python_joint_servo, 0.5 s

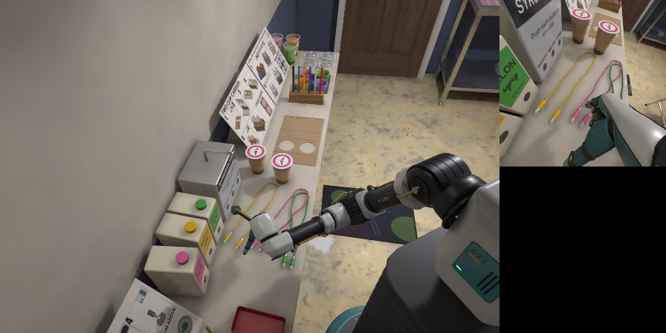R joints 1 29 100 6 -106 148, 368 -473 99, 44 -3 -90, -72 -61 -33, 72, tips 15 -12 123, 16 105 124, 6 44 74, -10 40 66, -21 39 60. Torso joints 448. Base. Camera 512 68 1099, -20 -65 -74, -91 40 -10
arm.servo_j([0.022, 0.512, 1.753, 0.104, -1.853, 2.579])
arm.gripper.move(0.072)
arm.move_thumb(0.015, -0.012, 0.123)
arm.move_index(0.016, 0.105, 0.124)
arm.move_middle(0.006, 0.044, 0.074)
arm.move_ring(-0.010, 0.040, 0.066)
arm.move_little(-0.021, 0.039, 0.060)
torso.move(0.448)
base.move(0.000, 0.000, 0.000)

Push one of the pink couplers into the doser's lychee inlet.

arm.servo_j([-0.049, 0.396, 1.673, -0.221, -1.840, 2.586])
arm.move_index(0.016, 0.106, 0.124)
arm.move_middle(0.006, 0.043, 0.075)
arm.move_little(-0.021, 0.039, 0.059)
